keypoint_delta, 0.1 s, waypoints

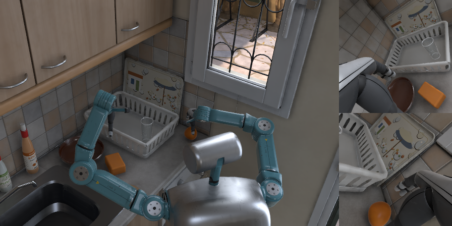R 162 1170 1566, -4 98 21, -18 -21 96, 94, tips 15 -7 124, 22 102 126, 4 101 125. L -214 967 1270, 0 100 0, 19 0 -98, 96, tips 15 12 123, 21 -106 124, 4 -106 125. Camera 2208, 2 57 82, 100 -4 0

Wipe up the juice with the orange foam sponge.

R496494492499500504502502496t500501500i500500500m500500500 L500500500
